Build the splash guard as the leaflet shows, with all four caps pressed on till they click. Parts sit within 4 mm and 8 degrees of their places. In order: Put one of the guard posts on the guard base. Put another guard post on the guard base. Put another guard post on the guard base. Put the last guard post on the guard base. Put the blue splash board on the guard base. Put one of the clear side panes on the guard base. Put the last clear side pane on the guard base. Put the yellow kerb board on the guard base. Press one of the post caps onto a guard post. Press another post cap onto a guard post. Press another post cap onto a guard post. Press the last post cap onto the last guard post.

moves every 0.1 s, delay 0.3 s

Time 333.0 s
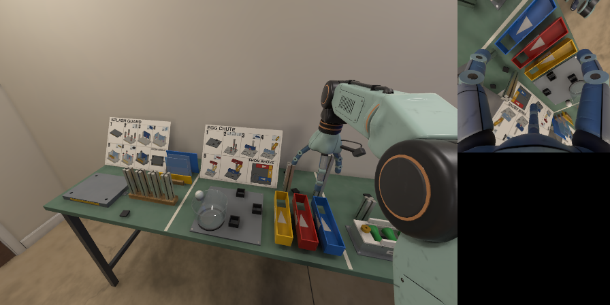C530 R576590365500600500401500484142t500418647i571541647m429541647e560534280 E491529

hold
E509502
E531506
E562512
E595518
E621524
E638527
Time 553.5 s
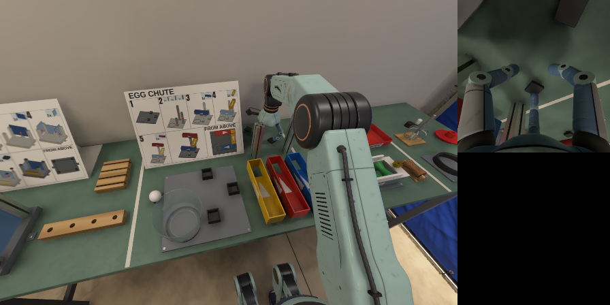C548 R545640394501600500577500564057t500464646i531518647m468520644e549553311 E488548

Rm508496499
Rm508496498
Rm507497498
Rm505498499
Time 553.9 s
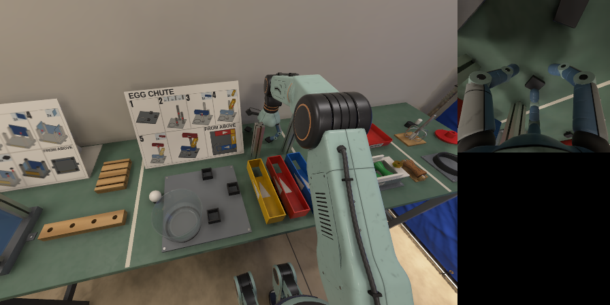C548 R545640394500600500577500564050t500464646i531518647m476516643e549553310 E488548

hold
hold
R499500501
R497500501
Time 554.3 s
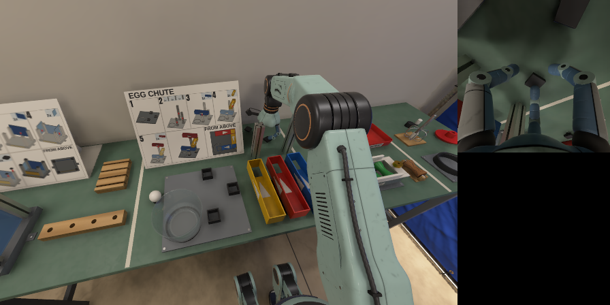C548 R545640394500600500577500564045t500464646i531518647m484512641e549553310 E488548

R496500501
R496500501
R496499501
R497498501
R499496501
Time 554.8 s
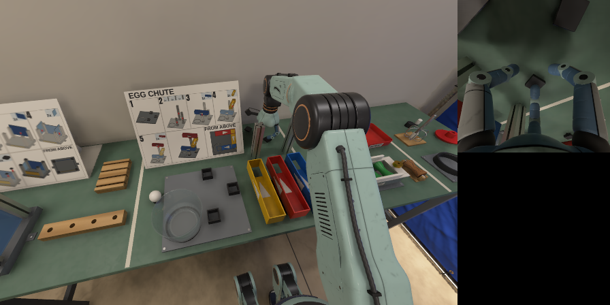C548 R544640394500600500577500564044t500464646i531518647m485512641e548554311 E488548

R500495500
R500495500
R500496500
R501497500
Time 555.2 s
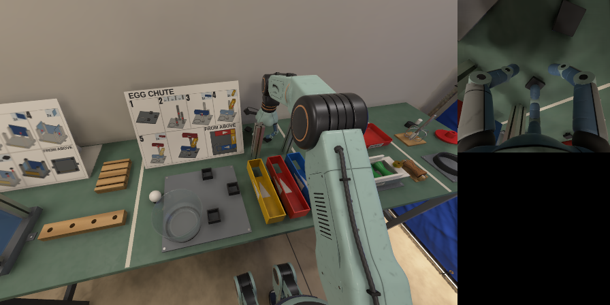C548 R543639395500600500577500564044t500464646i531518647m485512641e548554311 E488548

R501498500
hold
hold
hold
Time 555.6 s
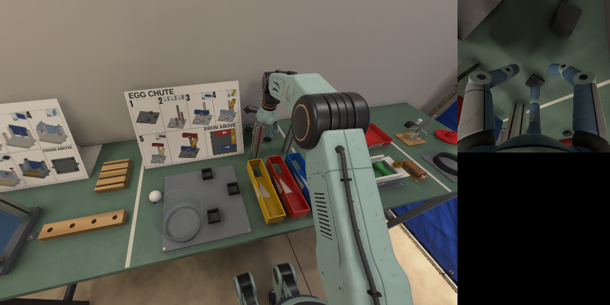C548 R543638395500600500577500564044t500464646i531518647m485512641e548553310 E488548

R501500500m485506505
R503500500500501499500
R505500499501503499500
R506501498501504499500
R507501497500503499500
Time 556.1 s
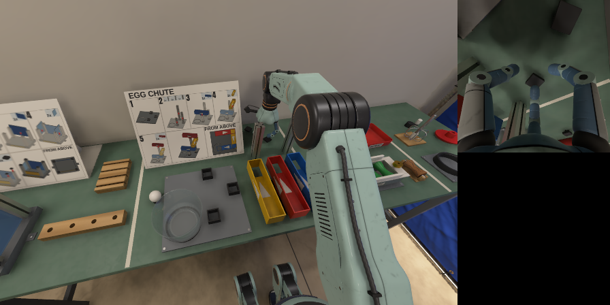C548 R544637395500600500577499563051t500464646i531518647m475516645e548553310 E488548

R507501498500503498500
R507501498500503498500
R506501498500503499500
R505500499500503499500
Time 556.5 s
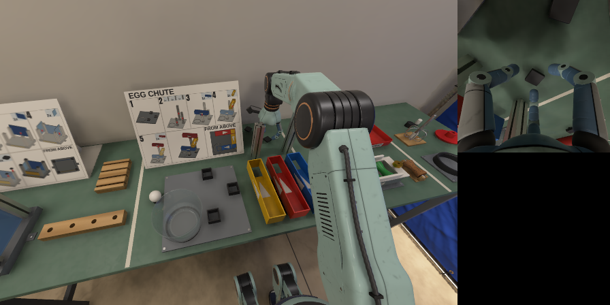C548 R547638394502600501581497559055t500464646i531518647m470518646e549552309 E488548

R503500499
R501501500
hold
hold
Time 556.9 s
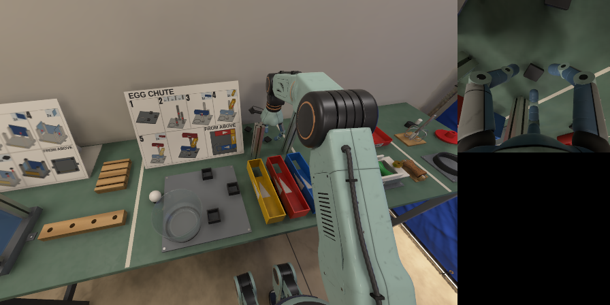C548 R549638393504600501583496556055t500464646i531518647m470518646e549551309 E488548

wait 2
R500501500
R500503500
R501505500
R501506500
R500506500
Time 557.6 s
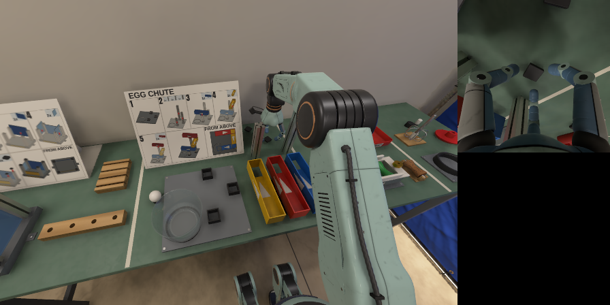C548 R549639393504600501583496556055t500464646i531518647m470518646e549551309 E488548

R500506500
R500505500
R500503500501501500500
hold
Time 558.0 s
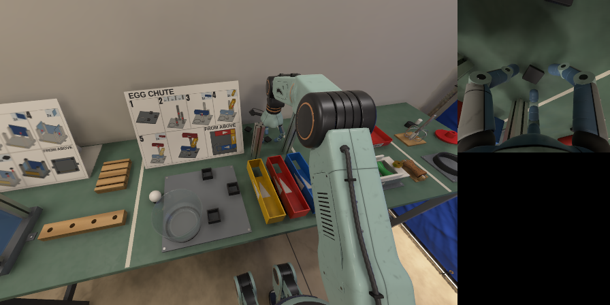C548 R549641393504600501583496556055t500464646i531518647m470518646e549552310 E488548

R499501500500500500500
hold
hold
hold
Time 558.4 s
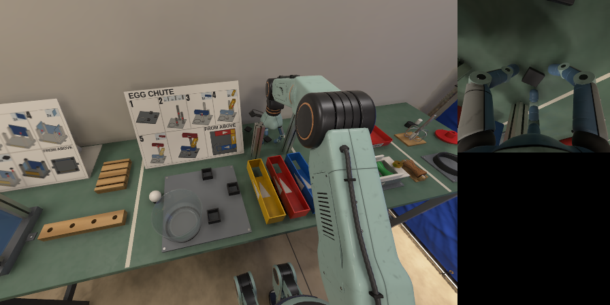C548 R549642393504600502583496555055t500464646i531518647m470518646e549552310 E488548

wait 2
Rt500504500i496498500m504497500
hold
Rt500504500i496498500
Rt500504500i496498500m504498500
Rt500504500i496498500m504498500
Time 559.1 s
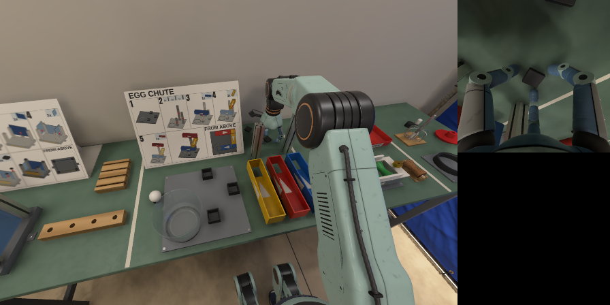C548 R549642393504600501583496556049t500467646i528516647m472516646e549552310 E488548

Rt500504500i496497500m504498500
Rt500504500i496497500m504498500
Rt500504500i496497500m504498500
Rt500504500i496498500m504498500
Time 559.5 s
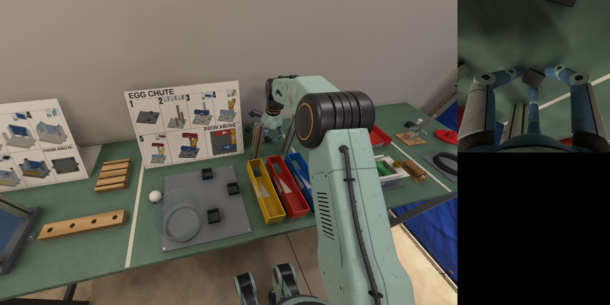C548 R549642393504600501583496556039t500472646i524514647m477514646e549552310 E488548

Rt500504500i500501500m499500500
Rt500504501i500501500m499501500
Rt500501499i495498498m504498498
Rt500504498i489494496m510494496
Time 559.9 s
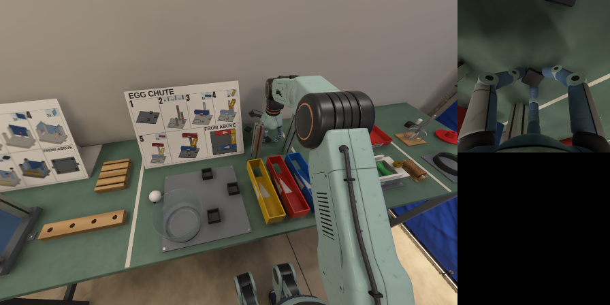C548 R549642393504600501583496556033t500476646i522512647m478512647e549552310 E488548

Rt500508496i485491494m515492494
Rt500509496i486492494m515493494
Ri486494494
hold
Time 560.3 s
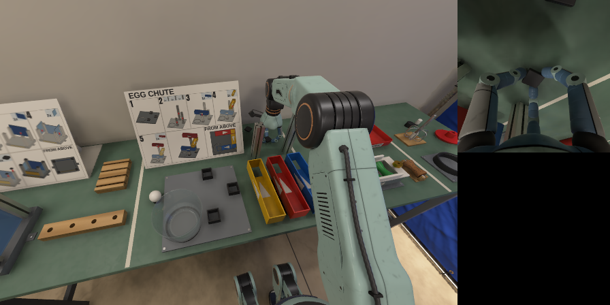C548 R549643393504600501583496556030t500478646i520511646m479511646e549552310 E488548

hold
R500498500
R500496500
R500493500
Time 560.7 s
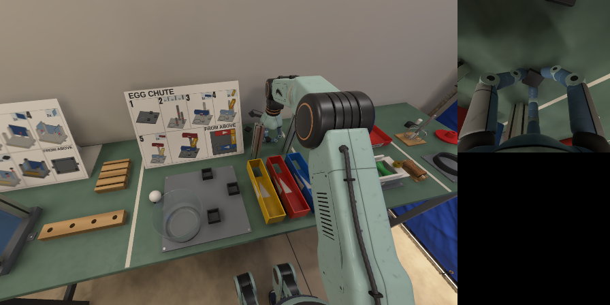C548 R549643393504600501583496556029t500478645i520511646m480511646e549552310 E488548

R499491500
R498491500
R498492501
R498492501
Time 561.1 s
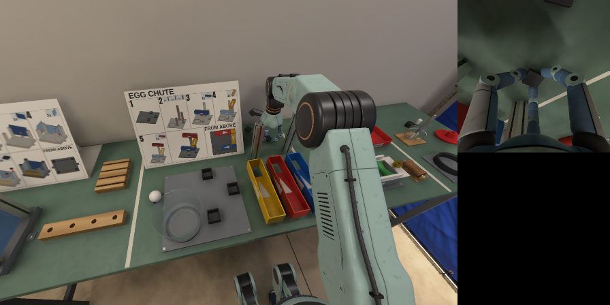C548 R549640393504600501583496556029t500478645i520511646m480511646e549552309 E488548

R497492501
R498493501
R499495501
R499498500
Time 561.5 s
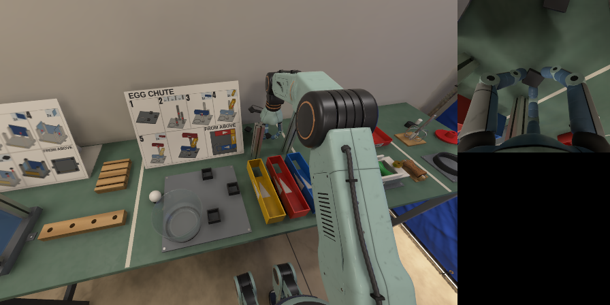C548 R548636394504600501583496556029t500478645i520511646m480511646e549551309 E488548

hold
R500500500
hold
hold
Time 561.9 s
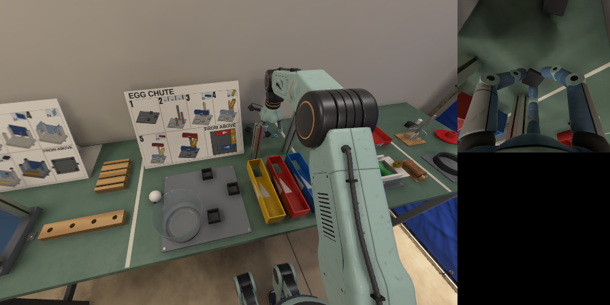C548 R547635394504600501583496556029t500478645i520511646m480511646e549551309 E488548

R499492500
R497483499
R496472500
R495465500
R496462500
R496461500
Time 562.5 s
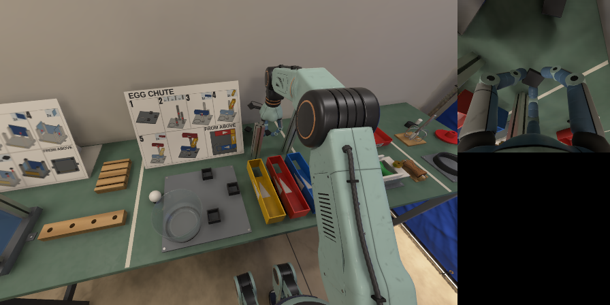C548 R546630393504600501583496556029t500478645i520511646m480511646e548549307 E488548

R497461499500499500500
R497462498499497500500
R498462497499496501500
R499463496499496502500
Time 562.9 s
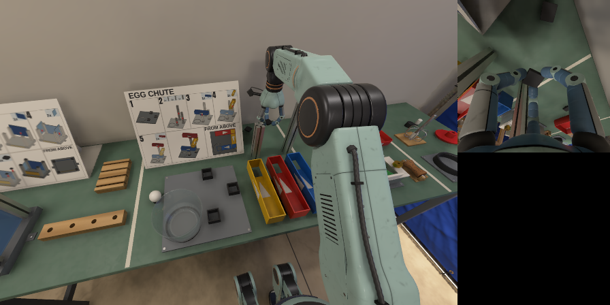C548 R545613394504600502583496556029t500478645i520511646m480511646e548546306 E488548

R500462495500496502500
R499463495499496501500
R498463494499496501500t500507498m514493494
R496466493499496501500
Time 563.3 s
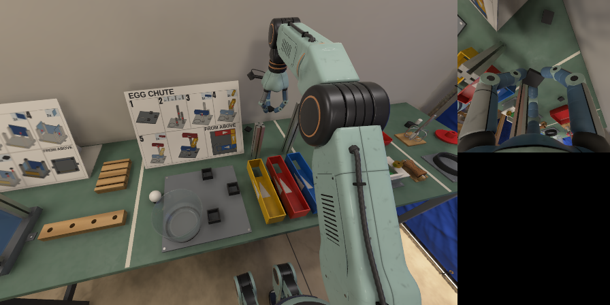C548 R544596392502600501580498561029t500478645i520511646m480511646e548546305 E488548

R492471489499495501500
R486481486499493501500
R478489481500492500500
R473495477500492500500
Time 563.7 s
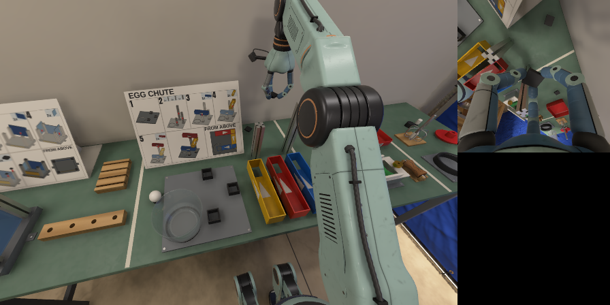C548 R542580389500600501575499566029t500478646i520510646m479510646e548550308 E488548

R472498475500491500500
R471500475500491500500
R471500474500491500500
R471499475499491500500
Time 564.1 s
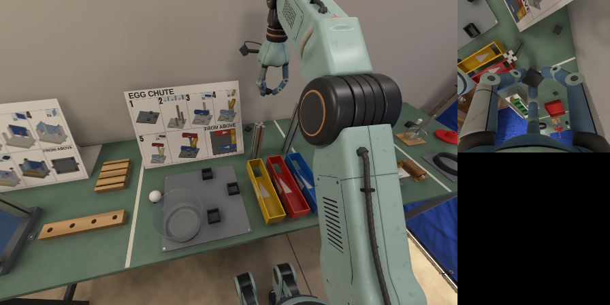C548 R533576381500600501567499574029t500478646i520510646m479510646e544536296 E488548

R471500476499491501500
R472502476500492501500
R472500475500492500500
R471499475500491500500
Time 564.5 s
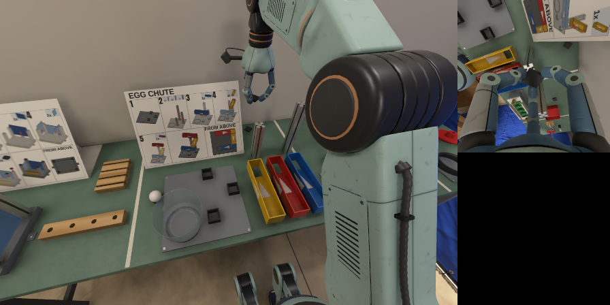C548 R520576369500600500556500583029t500478646i520510646m479510646e541528285 E488548

R470500476500490501500
R469502476500490500500
R471503476500489500500i486493493
R471505476500487500500
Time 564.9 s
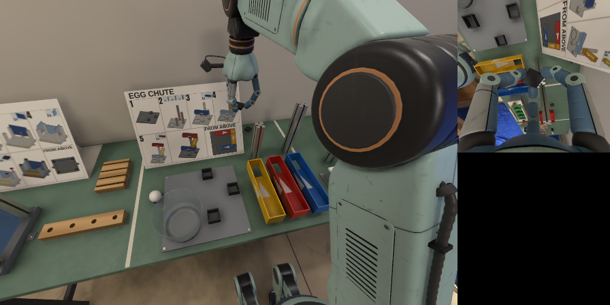C548 R507576358500600501544499590029t500478646i520510646m479510646e539523277 E488548

R472506476500486500500
R471507474501485500500
R473506474501486500500
R473506474500486500500
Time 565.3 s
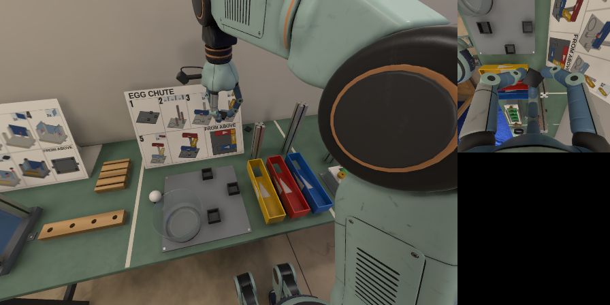C548 R494578348501600501527498596029t500478646i520510646m479510646e537520271 E488548

R472506475500486500500
R472506476501486500500
R472506474501486500500
R474507474500487500500
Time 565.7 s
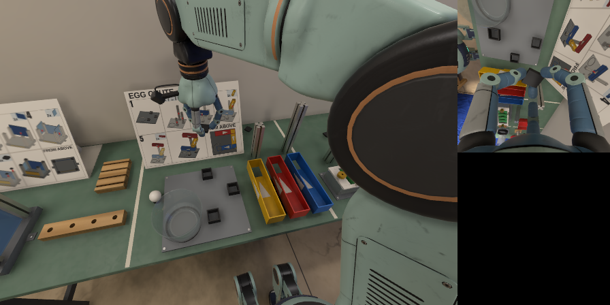C548 R482581336501600503505497600029t500478646i520510646m479510646e535519267 E488548

R478506479500489500500
R485504485500492500500
R493502492500496500500
hold
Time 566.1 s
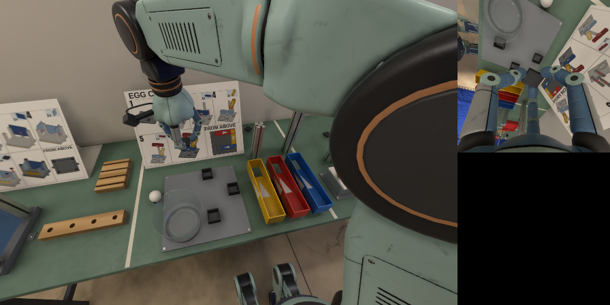C548 R470584326501600505485496599029t500478646i520510646m479510646e533518264 E488548

hold
R500500501
hold
B500501500
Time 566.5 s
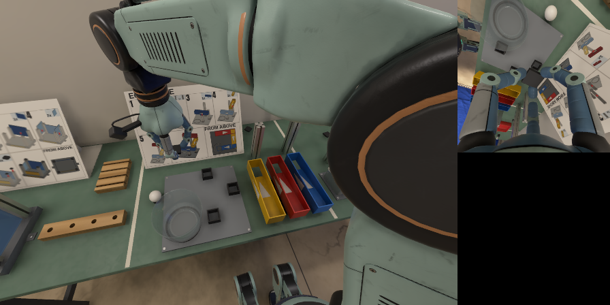C548 R467584323501600505480495598029t500478646i520510646m479510646e533518264 E488548

B500504500
B500507500
B501509500
B501511500
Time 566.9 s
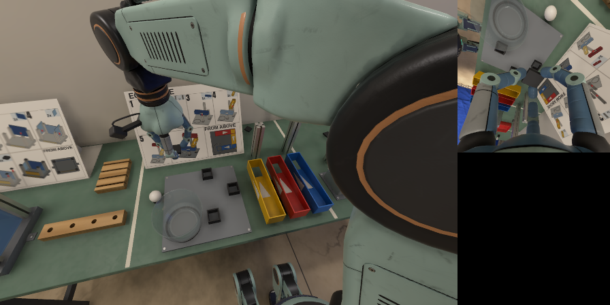C548 R467584323501600505480495598029t500478646i520510646m479510646e532518264 E488548

B501514500
B500517500
B500519500
B501521500
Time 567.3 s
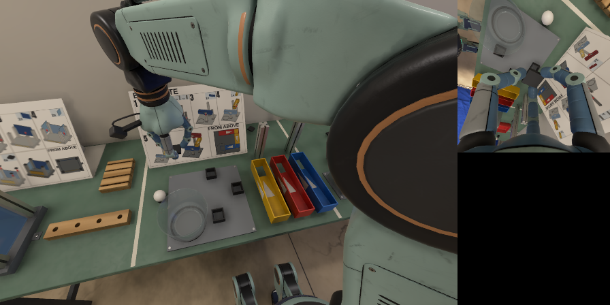C548 R467584323501600505480495598029t500478646i520510646m479510646e532518264 E488548

B501523500
B501525500
B501527500
B502529500
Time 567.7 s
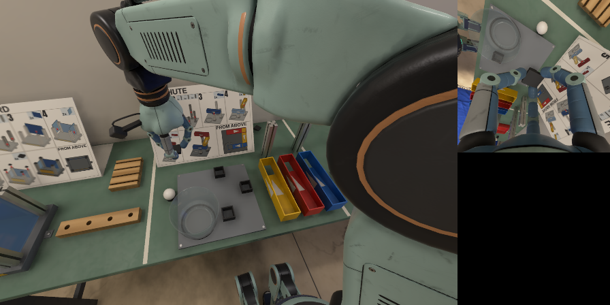C548 R467584323501600505480495598029t500478646i520510646m479510646e533518264 E488548

B502531500
B501532500
B501534500
B502535500
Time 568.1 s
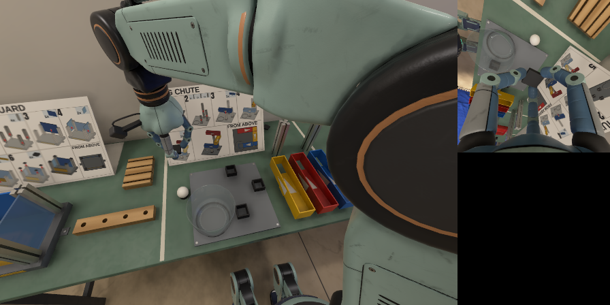C548 R467584323501600505480495598029t500478646i520510646m479510646e533518264 E488548

B502537500
B502537500
B501538500
B501538500
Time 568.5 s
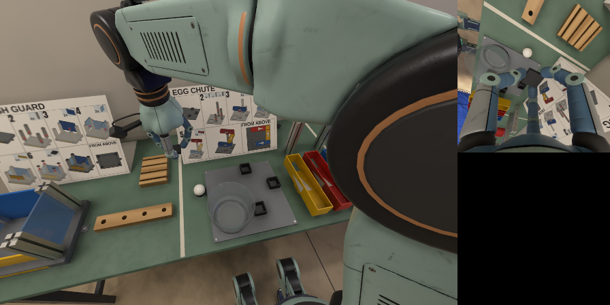C548 R467585323501600505480495598029t500478646i520510646m479510646e533518264 E488548

Ri487494495 B502538500
B502539500
B502540500
B502541500
